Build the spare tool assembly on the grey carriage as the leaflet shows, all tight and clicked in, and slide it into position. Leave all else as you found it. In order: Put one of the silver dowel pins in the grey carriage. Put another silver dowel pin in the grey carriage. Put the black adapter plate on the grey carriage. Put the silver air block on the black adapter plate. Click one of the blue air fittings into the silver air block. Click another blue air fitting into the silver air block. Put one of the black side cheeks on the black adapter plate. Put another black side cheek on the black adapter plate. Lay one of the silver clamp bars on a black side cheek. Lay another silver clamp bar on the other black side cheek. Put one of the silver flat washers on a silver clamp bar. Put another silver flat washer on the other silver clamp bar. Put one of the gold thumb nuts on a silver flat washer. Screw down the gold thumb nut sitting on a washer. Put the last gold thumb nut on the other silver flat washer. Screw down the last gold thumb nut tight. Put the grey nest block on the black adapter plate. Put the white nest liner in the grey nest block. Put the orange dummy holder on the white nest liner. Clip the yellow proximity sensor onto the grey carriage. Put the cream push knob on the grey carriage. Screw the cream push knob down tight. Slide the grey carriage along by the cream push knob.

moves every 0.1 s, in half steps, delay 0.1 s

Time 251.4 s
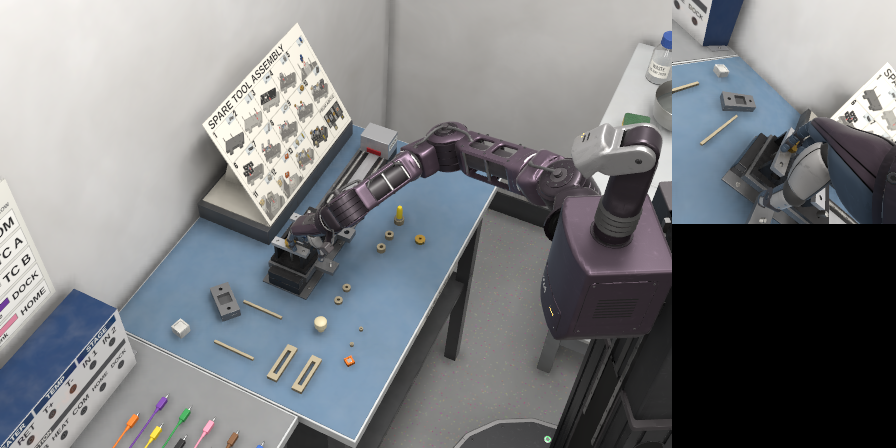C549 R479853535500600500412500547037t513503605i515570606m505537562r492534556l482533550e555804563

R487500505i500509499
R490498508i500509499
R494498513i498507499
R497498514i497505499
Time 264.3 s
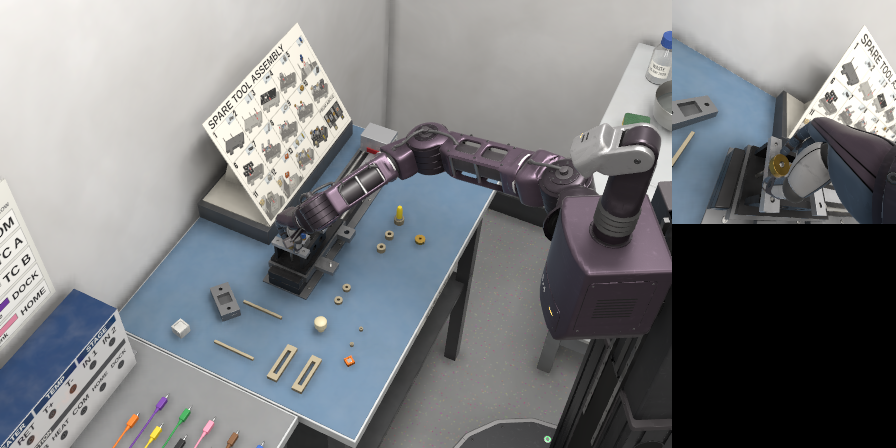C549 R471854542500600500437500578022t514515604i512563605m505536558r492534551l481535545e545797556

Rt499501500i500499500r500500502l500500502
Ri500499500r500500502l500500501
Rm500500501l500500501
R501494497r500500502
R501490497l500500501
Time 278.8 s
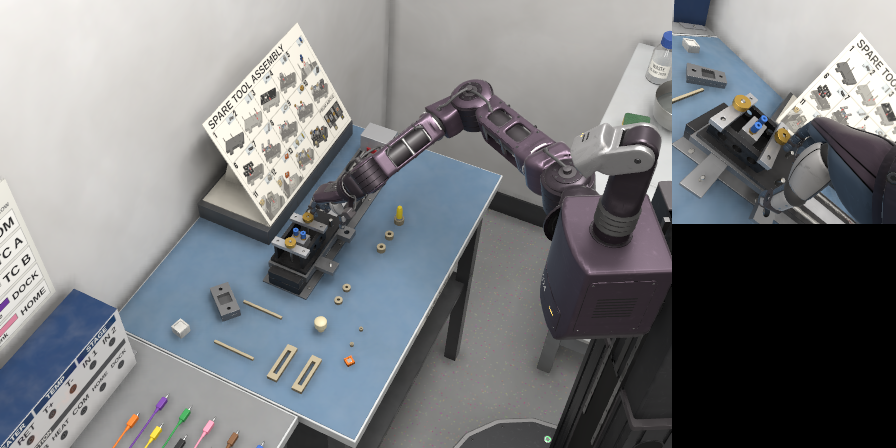C549 R491852556500600500412500548037t512503604i512569605m506537562r492534556l482533550e568787576

R490500480i502502500
R487500484i502504500
R486500486i502506500
R485500489i501508500
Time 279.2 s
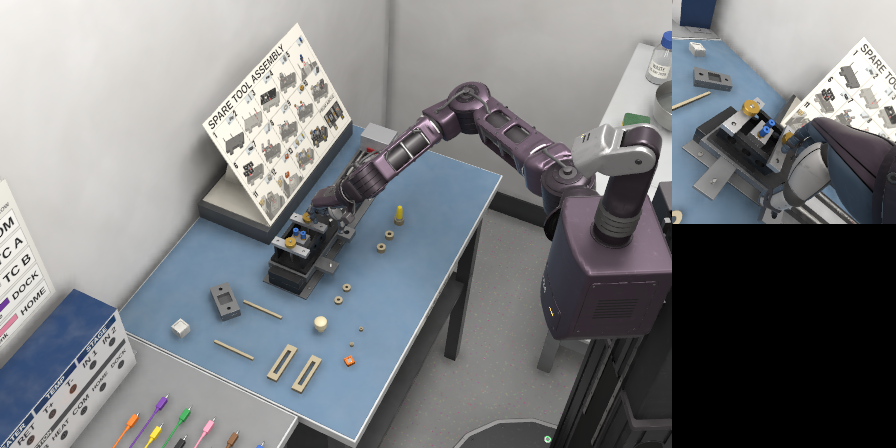C549 R490852554500600500412500547036t512503604i513567606m506537562r492534556l482533550e566788575

R483500494i500510500
R483500500i500510499
R487500505i499509499
R491498510i499508499
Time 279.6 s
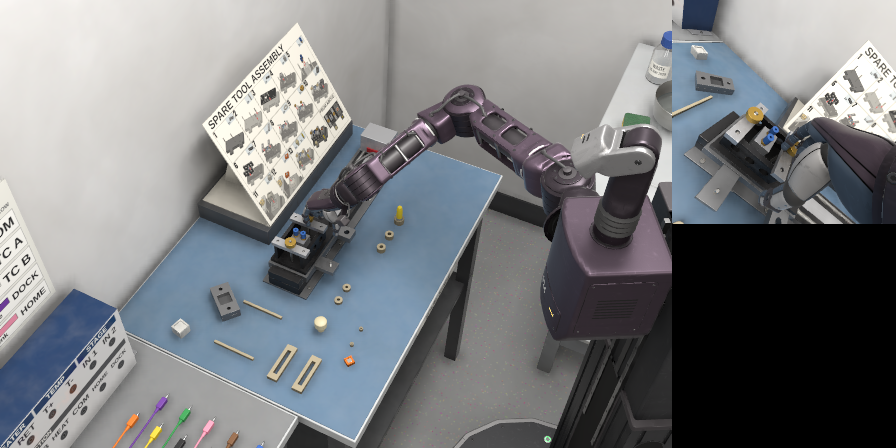C549 R487853552500600500412500547039t512503604i515574606m506537562r492534556l482533550e564788574

R494498513
R496498517i498506499
R500498517i498503499
R504498516i497502499
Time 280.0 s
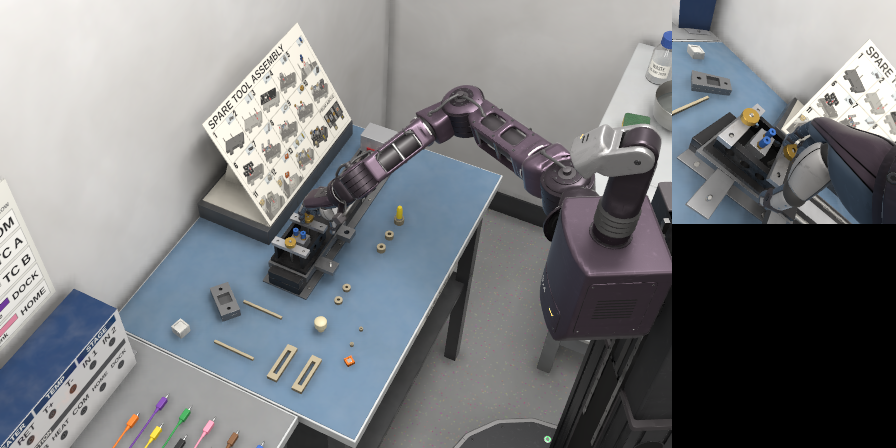C549 R485853556500600500412500547042t512503604i514580605m506537562r492534556l482533550e564788574

R510498513i497499499
R512498513i497497500
R514498507i499495500
R516498502i499494501
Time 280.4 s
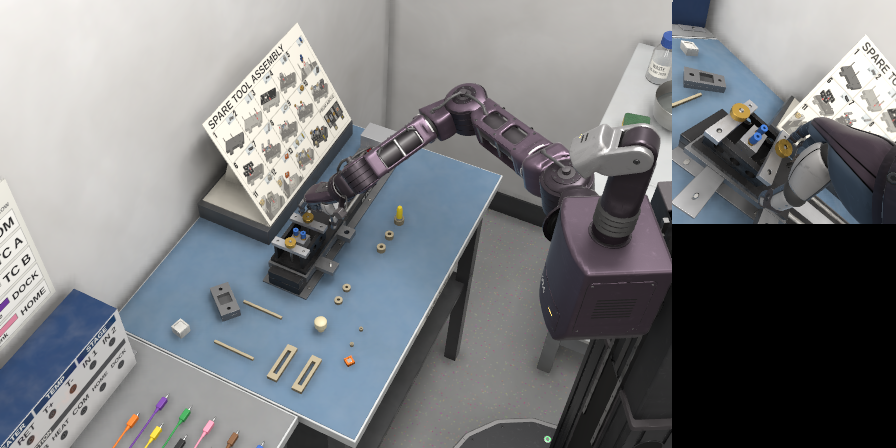C549 R487853558500600500412500547043t512503604i512582604m506537562r492534556l482533550e567788575

R516500498i500493501
R516500496i501493501
R512500493i502493501
R511498489i502492501
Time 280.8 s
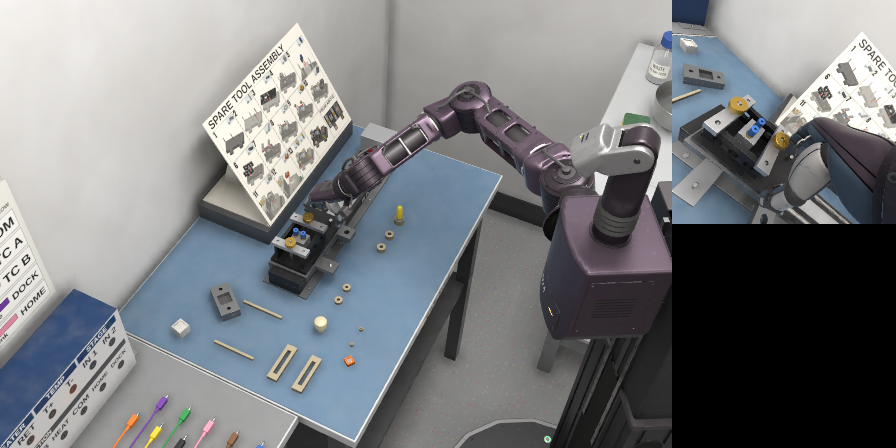C549 R489853559500600500412500547042t512503604i510579604m506537562r492534556l482533550e569788577

R509498484i502492501
R506498478i503493501
R501500476i503494501
R495500476i504496501
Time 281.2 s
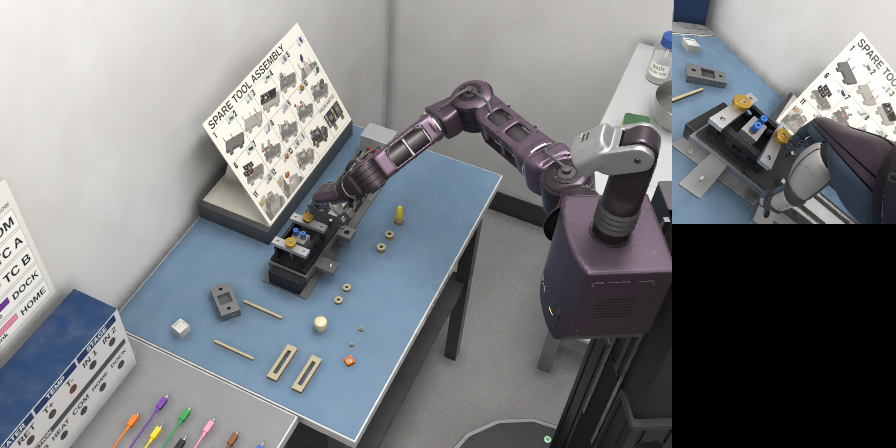C549 R491853556500600500412500548038t512503604i511571605m506537562r492534556l482533550e569788576

R489500478i503500501
R486500482i503503501
R486500486i502506500
R486500491i501507500
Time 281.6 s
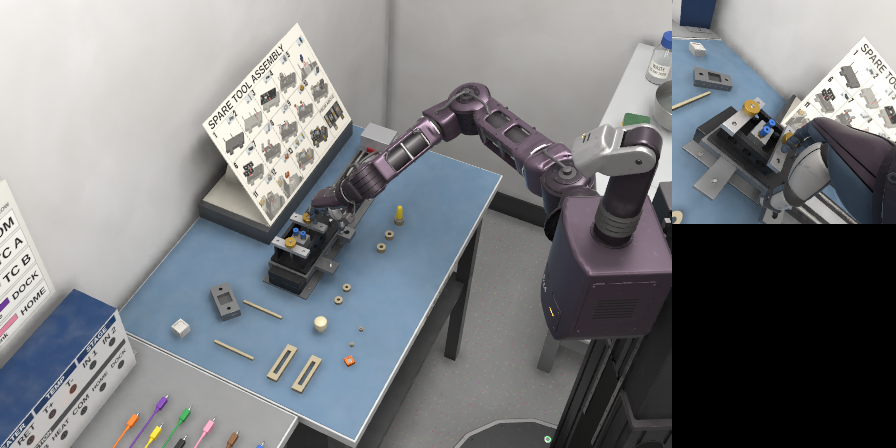C549 R490853553500600500412500547036t512503604i514568606m506537562r492534556l482533550e566788575

R483500496i500508499
R486500501i500507499e489494494
R489498504i499508499
R490498508i499508499
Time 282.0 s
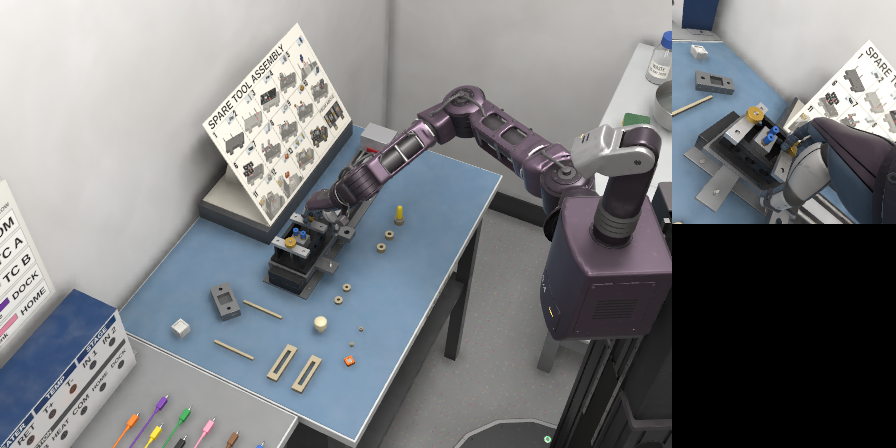C549 R487853553500600500412500547038t512503604i515572606m506537562r492534556l482533550e564788574

R494500513i499507499
R498500516i498506499
R502500516i498505499
R507498517i496503499
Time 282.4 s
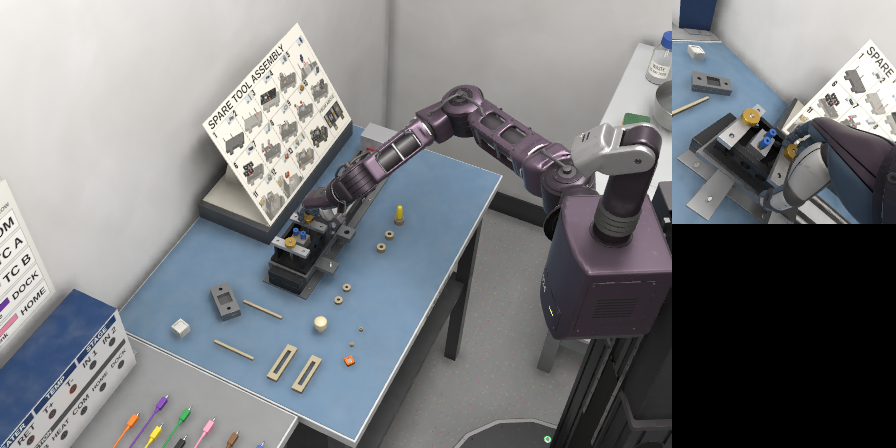C549 R485853555500600500411500546042t512503604i516579605m506537562r492534556l482533550e564788574

R511498517i497500500
R512498514i497497500
R514498509i497495501
R517498504i498493501
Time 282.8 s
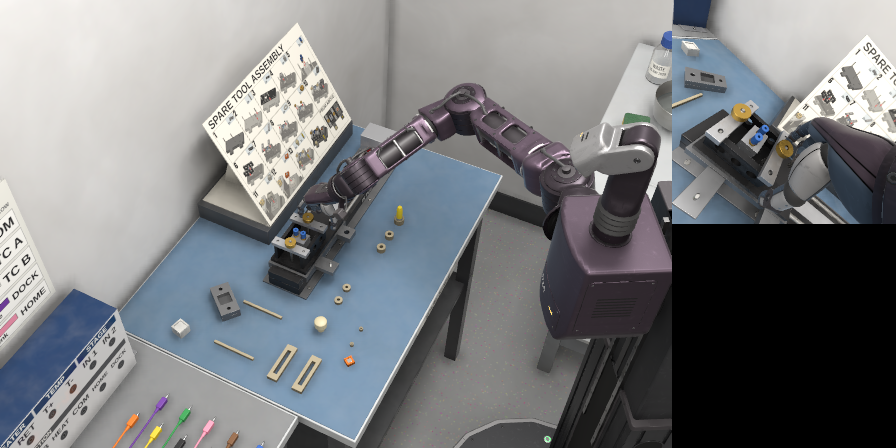C549 R487853558500600500412500547043t512503604i512582604m506537562r492534556l482533550e566787575

R517500500i499493501
R516500496i500492501
R514500492i501491501
R513498488i502491501
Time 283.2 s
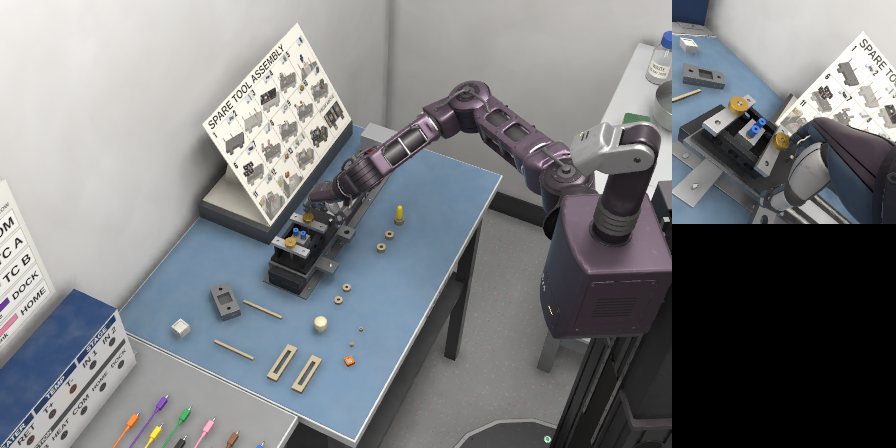C549 R489853559500600500412500547042t512503604i510579605m506537562r492534556l482533550e568787576

R510498483i502491501
R507498480i503492501
R500500478
R495500476i503497501
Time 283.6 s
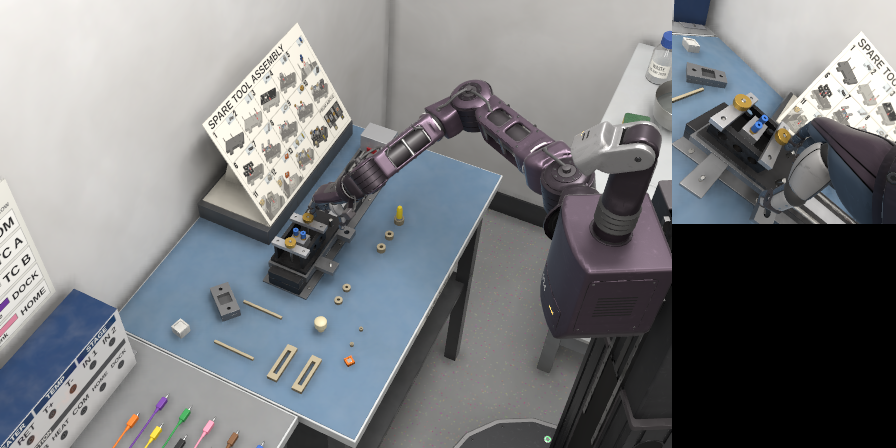C549 R491853557500600500412500548038t512503604i511571605m506537562r492534556l482533550e568787576

R491500478i503500500
R488500481i503504500
R486502486i502506500
R484500491i501508500
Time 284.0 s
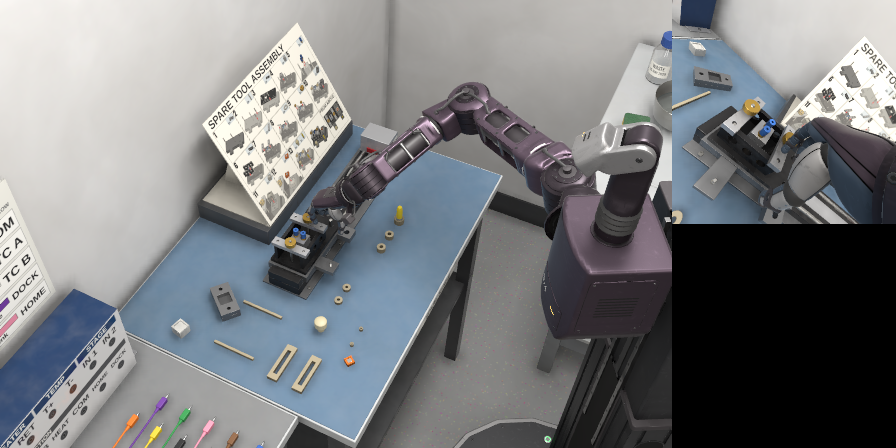C549 R490853553500600500412500547036t512503604i513568606m506537562r492534556l482533550e566788575

R484500498i501509500
R486500501i500508499
R489500504i499509499
R490498508i499508499
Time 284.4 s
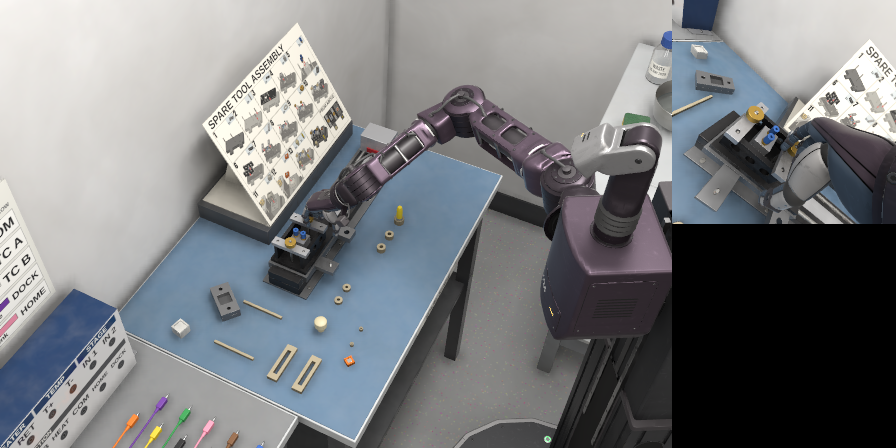C549 R487853553500600500412500547039t512503604i515573606m506537562r492534556l482533550e564788574

R494498513i499507499
R497498514
R500498517i498505499
R505498517i496503499
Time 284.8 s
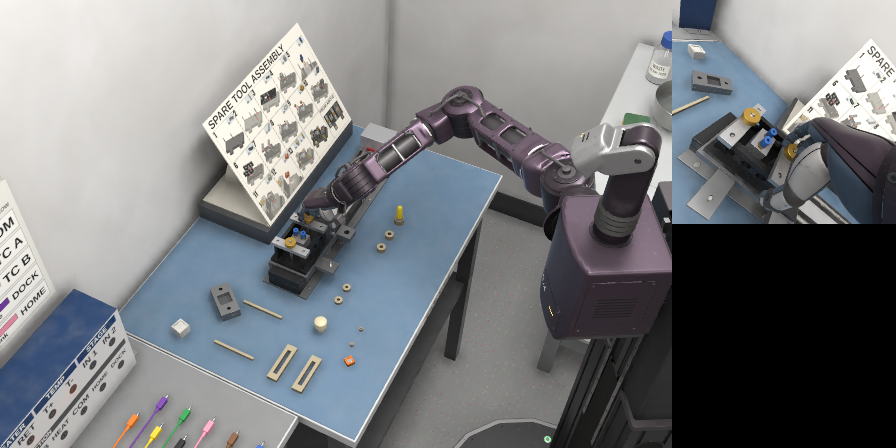C549 R485853555500600500411500546042t512503604i516579605m506537562r492534556l482533550e564788574

Ri496500500
Ri497498500
Ri497495501
Ri497494501
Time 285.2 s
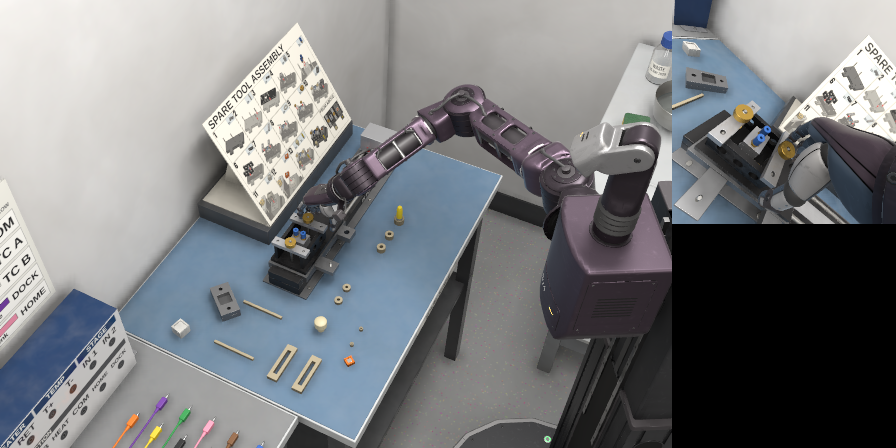C549 R486853557500600500412500547044t512503604i513582604m506537562r492534556l482533550e565788574

Ri498493501
Ri499492501
Ri499491501
R506498500i500490501
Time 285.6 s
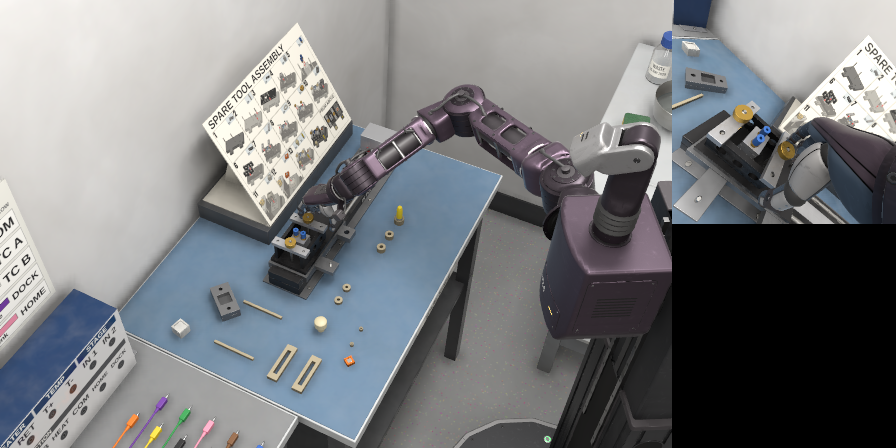C549 R485853557500600500412500547043t512503604i512581605m506537562r492534556l482533550e565788574

R510498504i500489500
R514498507i500488500
R517498506
R520498501i501488501
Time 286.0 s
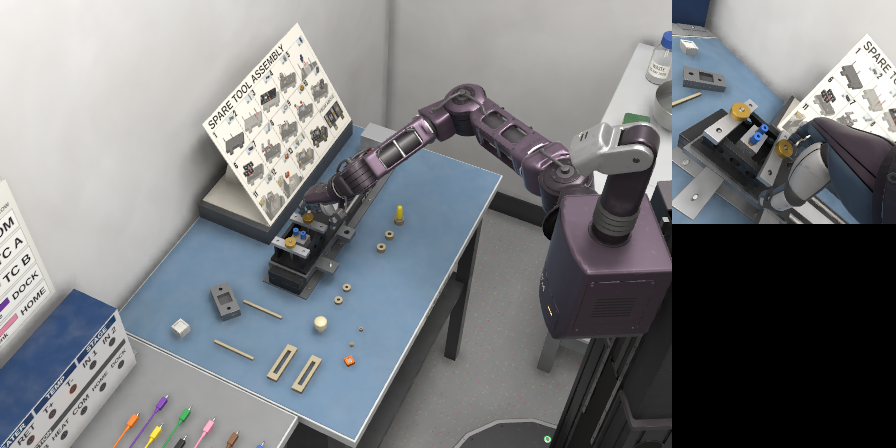C549 R487853559500600500412500547041t512503604i511578604m506537562r492534556l482533550e567788575

R518498497i502489501
R517498493i502490501
R513498488i502492501
R511498485i502495501
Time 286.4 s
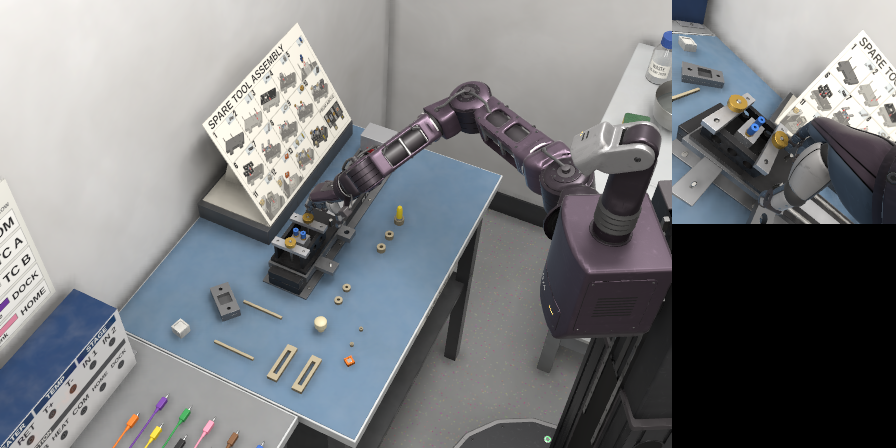C549 R490853559500600500412500547037t512503604i511570605m506537562r492534556l482533550e569788576

R506498483i502497501
R503500481i503500500
R500500478i503501500
R496500478i502504500
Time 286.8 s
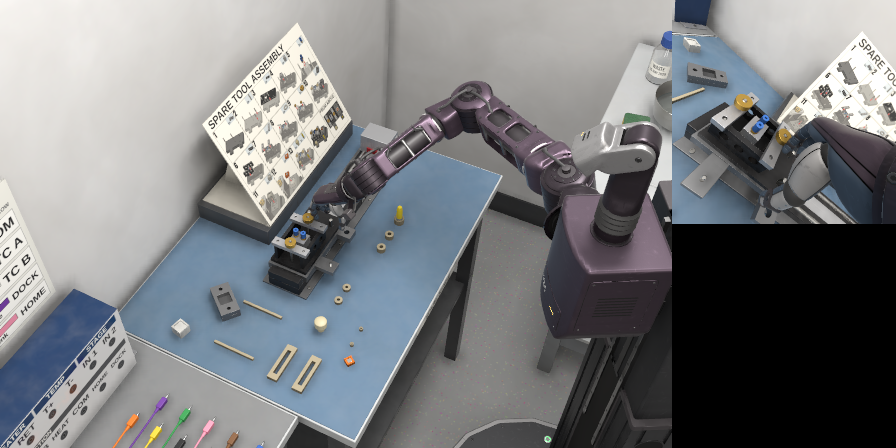C549 R491853557500600500412500548036t512503604i512568606m506537562r492534556l482533550e568788576

R492500480i502506500
R487500484i501507500
R484500487i501509500
R484502491i501510499
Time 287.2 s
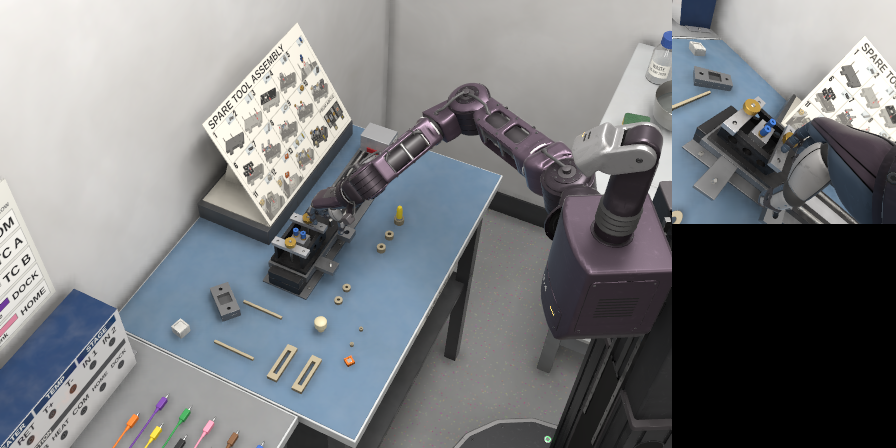C549 R489853553500600500412500547036t512503604i514569606m506537562r492534556l482533550e566789575

R486502497i500511499
R486500501i500511499
R487500505i499510499
R491500510i499508499e495494498
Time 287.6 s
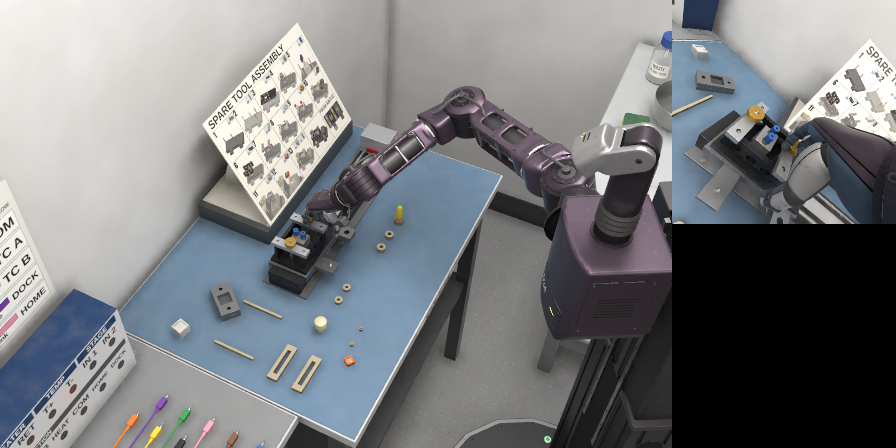C549 R487853553500600500412500547040t512503604i515575606m506537562r492534556l482533550e564789574

R496500512
R500498515i498504499
R502498516
R507498517i497500499
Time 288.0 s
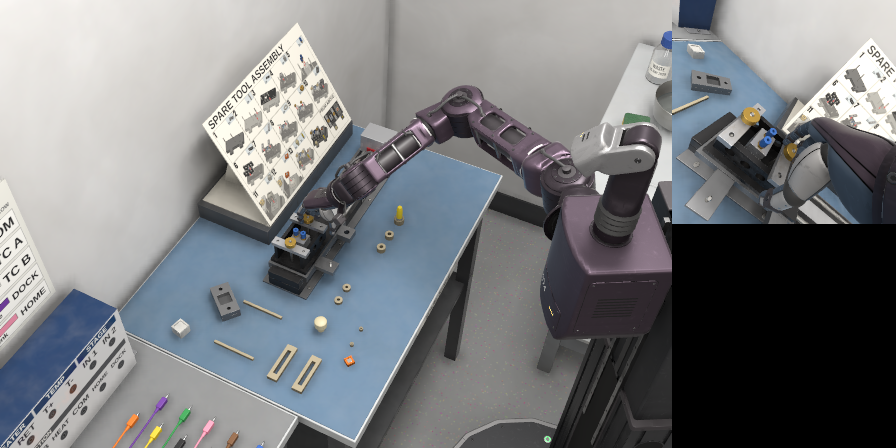C549 R485853555500600500412500547043t512503604i515582605m506537562r492534556l482533550e564788574

R510500515i497498500
R513500510i497495500
R514498507i498494501
R517498504i499492501
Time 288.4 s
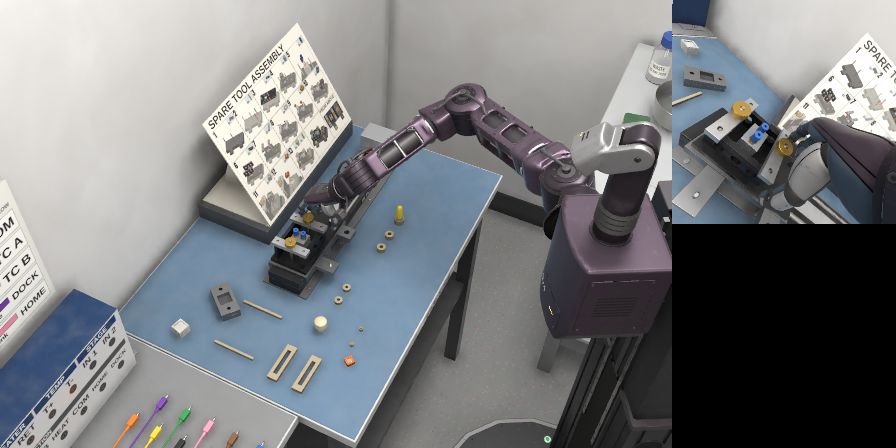C549 R487854558500600500412500547044t512503604i512582604m506537562r492534556l482533550e566788575

R517498500i500492501
R515498494i501492501
R513498490i501493501
R512498487i502492501
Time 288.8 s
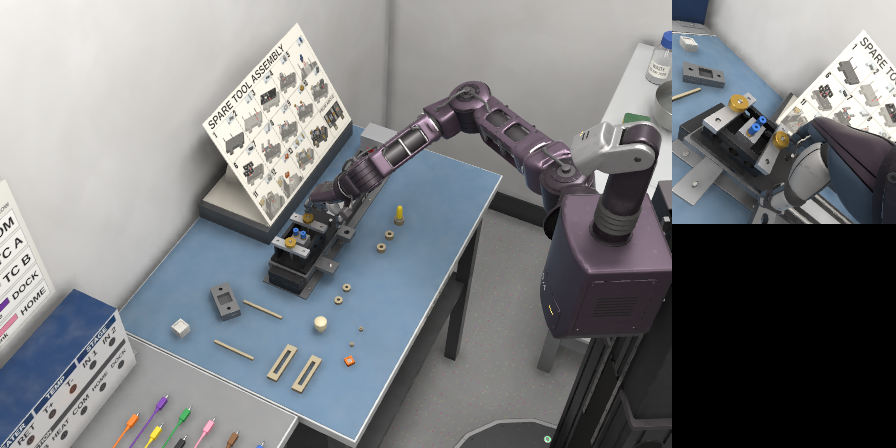C549 R490854559500600500412500547041t512503604i510578604m506537562r492534556l482533550e568788576

R508498482
R503498480
R497500477i503496501
R493500477
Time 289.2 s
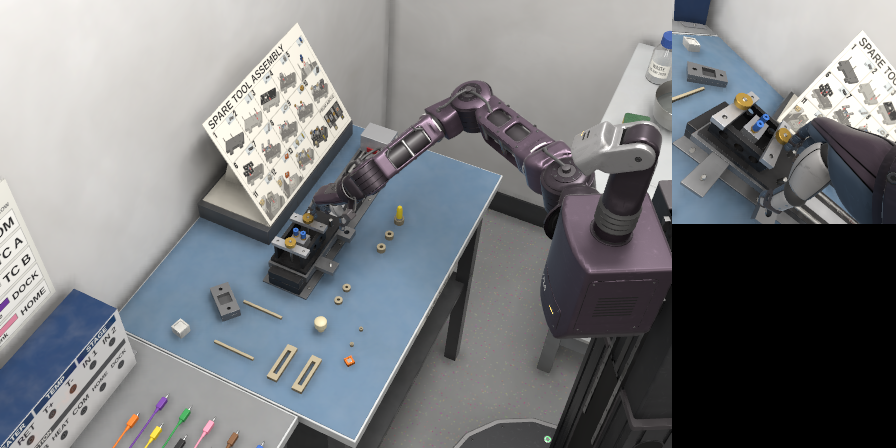C549 R491853556500600500412500548037t512503604i511570605m506537562r492534556l482533550e568788576

R489500478i503501501
R487500484i503505500
R484500487i502507500
R484500491i501508500
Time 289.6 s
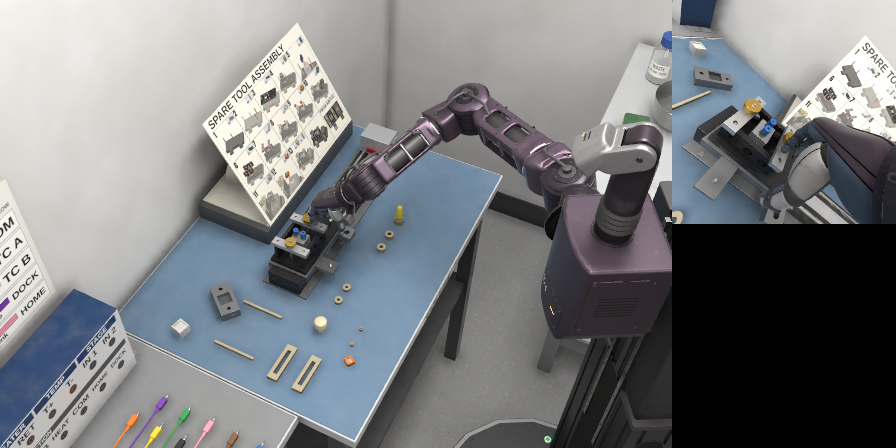C549 R490853553500600500412500547036t512503604i514568606m506537562r492534556l482533550e566788575

R484500498i500509500
R486500501i500510499
R487498505i499510499
R489498511i499509498
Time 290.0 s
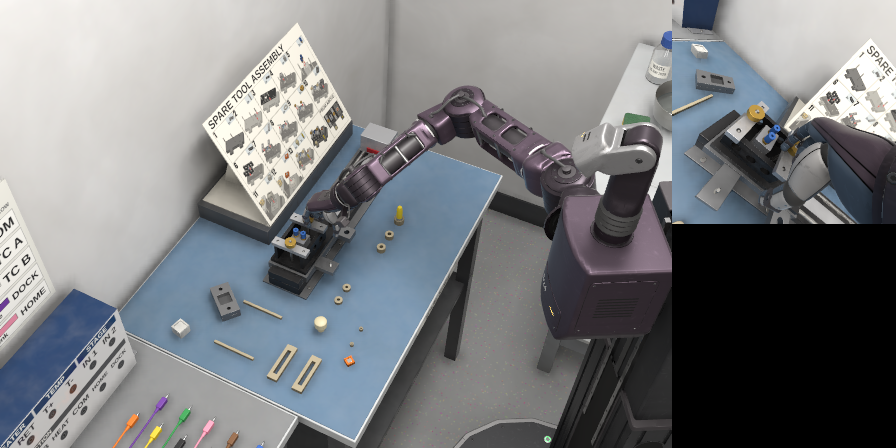C549 R487854553500600500412500547039t512503604i515573606m506537562r492534556l482533550e564789574

R494498513i499508498
R498498516i498506498
R502498516
R507498517i498501500
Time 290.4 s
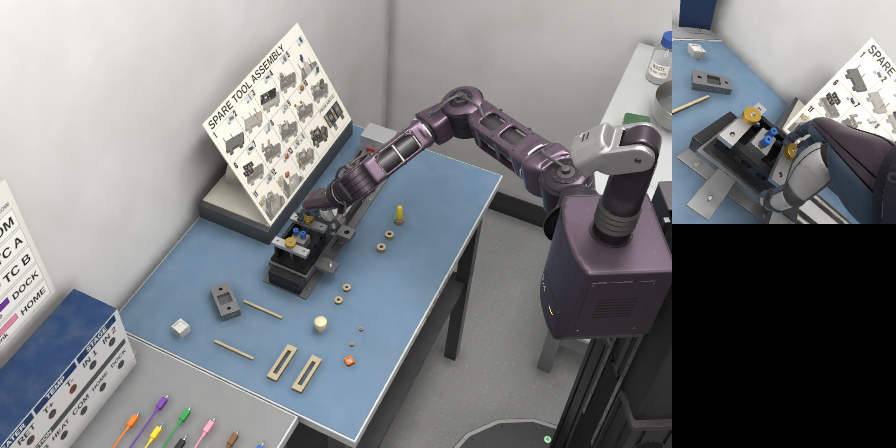C549 R485854555500600500411500546043t512503604i515581604m506537562r492534556l482533550e564789574

R510498515i497498500
R512498514i497496501
R514498509i496493501
R517498506i497492501
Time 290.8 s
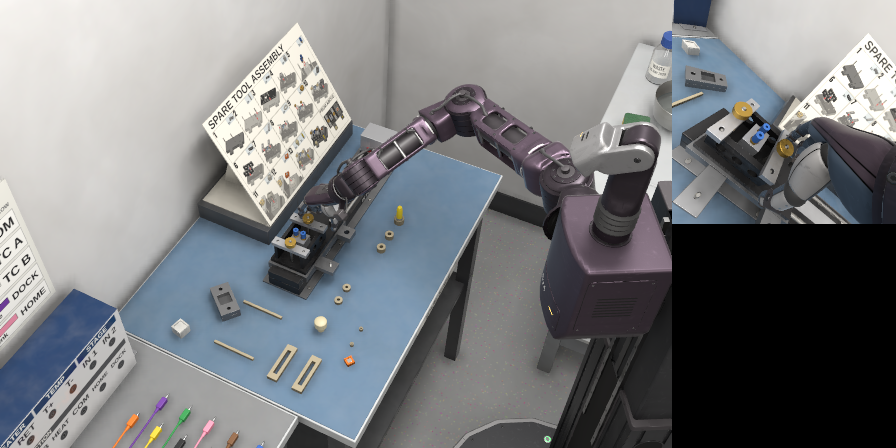C549 R487854558500600500412500547044t512503604i513583604m506537562r492534556l482533550e567788575

R517498500i499491501
R515498494i500492501
R513498490i501492501
R510498487i502492501
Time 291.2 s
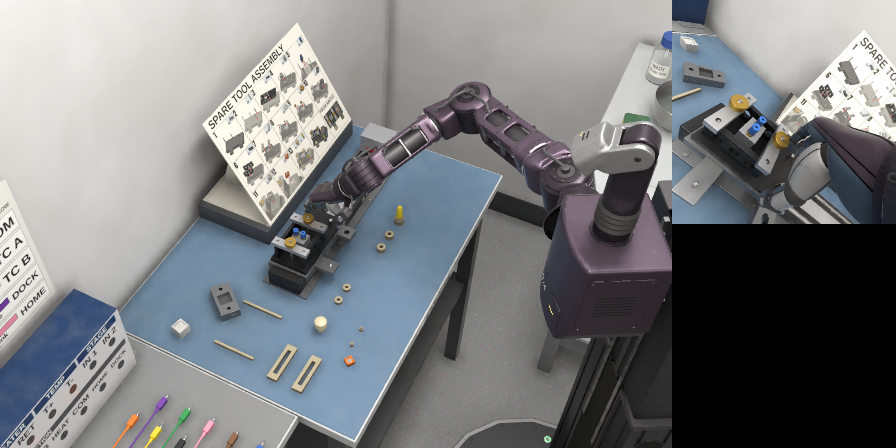C549 R490854559500600500412500547042t512503604i510578605m506537562r492534556l482533550e569788576

R507498484i503492501
R504498479
R499498477i503495501
R495498476i504496501
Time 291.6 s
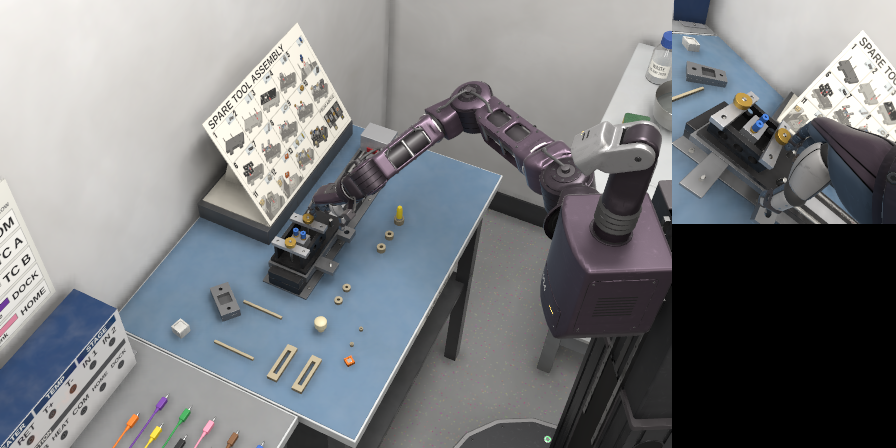C549 R491854557500600500412500548039t512503604i510574605m506537562r492534556l482533550e568788576

R490500476
R485500478i504501501
R483500485i501504500
R484500493i500508500e484492493
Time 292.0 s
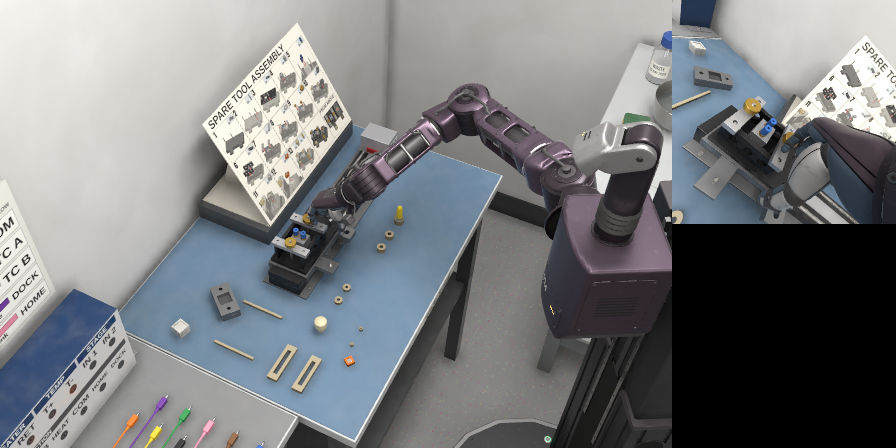C549 R489854553500600500412500547037t512503604i514570606m506537562r492534556l482533550e566789575

R487500499i500506499e487492494
R488498503i499507499e491500495
R489498504i499510499
R491500510i498510498
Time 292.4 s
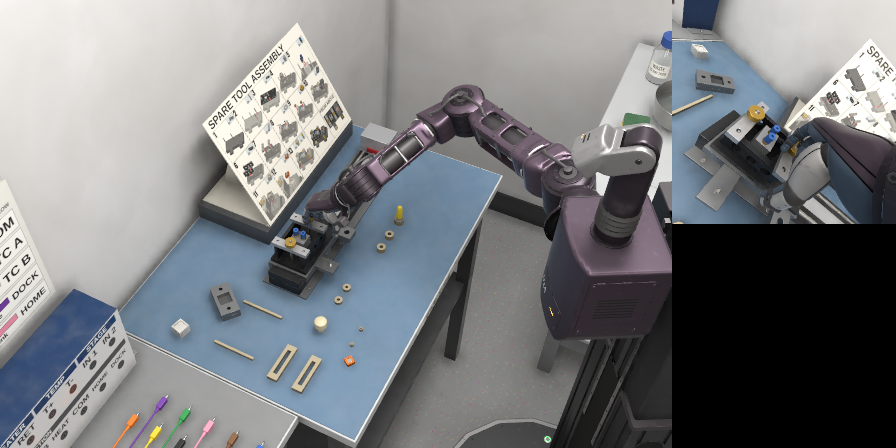C549 R487853553500600500412500547038t512503604i514571606m506537562r492534556l482533550e564788574

R494500513i498508498
R499498518
R504498520i497507499
R504498522i497508499
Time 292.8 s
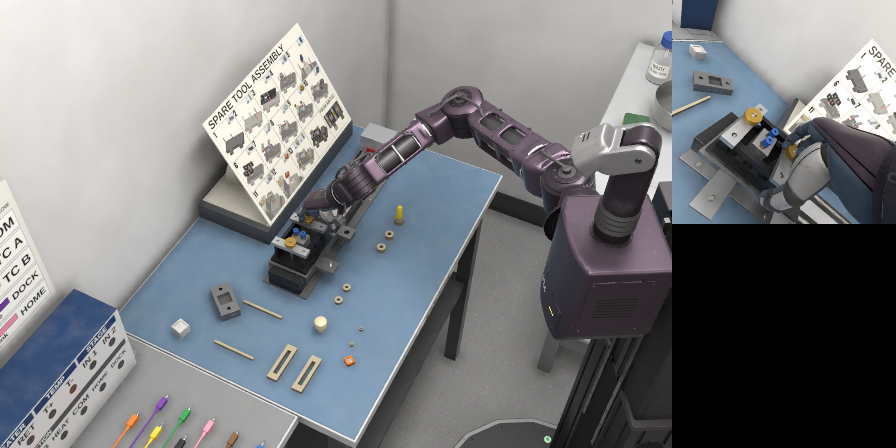C549 R486854554500600500411500546039t512503604i515573605m506537562r492534556l482533550e564788574

Ri496509499
hold
Ri495509498
Ri495509498
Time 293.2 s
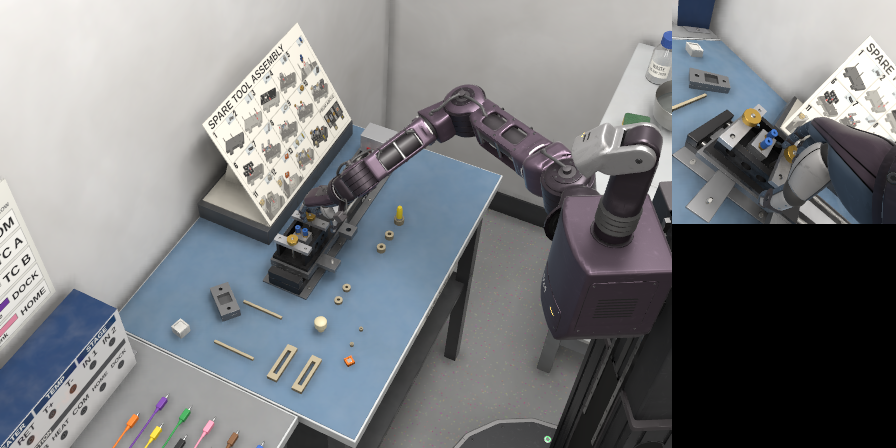C549 R486854556500600500411500546039t512503604i514574606m506537562r492534556l482533550e565788574

hold
Ri495508498
Ri498502500
R503490497i501497501
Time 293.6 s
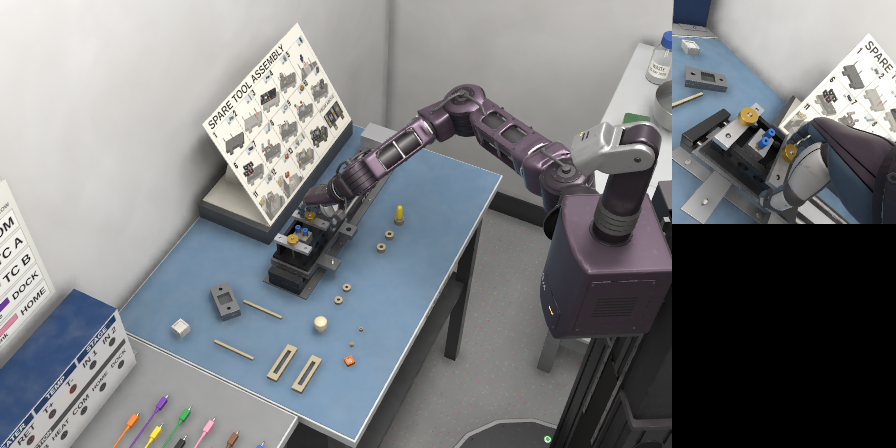C549 R486854557500600500412500547044t512503604i509584604m506537562r492534556l482533550e565788574

R502478495i502494501
R501470497i503492501
R502468499i502493501
R502474499
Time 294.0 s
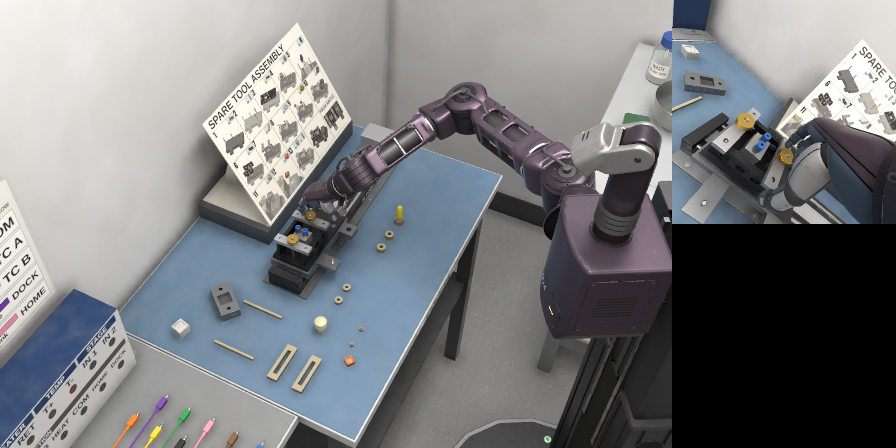C549 R486849557500600500412500547040t512503604i512576605m506537562r492534556l482533550e566787575

Ri501499500
R497496508
R487498520i500501500
R487500522
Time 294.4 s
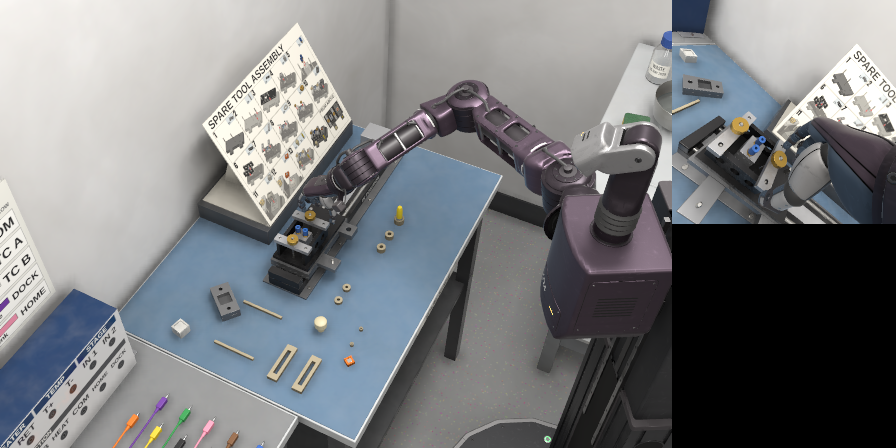C549 R485847559500600500412500547040t512503604i513575605m506537562r492534556l482533550e566786575

R494504511
R500516500
R501526497
R501528497
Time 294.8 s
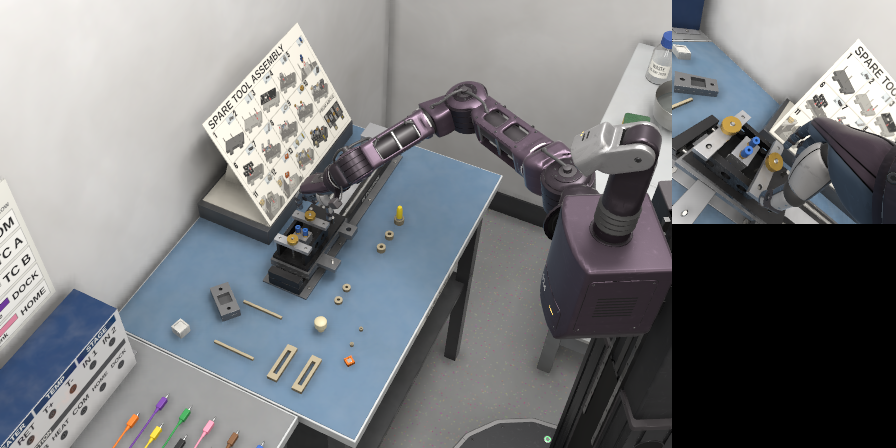C549 R484851561500600500412500547040t512503604i513576605m506537562r492534556l482533550e565787575

R502522499
R503514497
hold
R501500497
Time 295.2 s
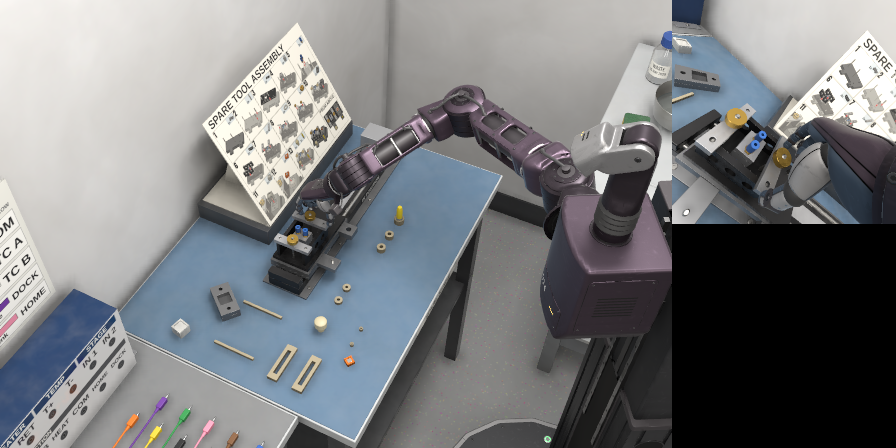C549 R484854560500600500412500547040t512503604i513576605m506537562r492534556l482533550e565789574

hold
hold
R510496494
R520494490
R524494495
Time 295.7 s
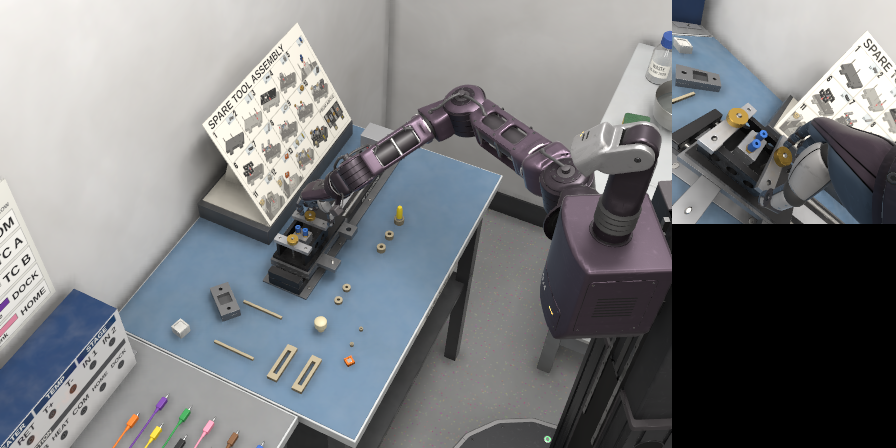C549 R486853560500600500412500547041t512503604i513578605m506537562r492534556l482533550e566788575

R522496502
R519498505i500496500
R519500503
R520498501i499492501
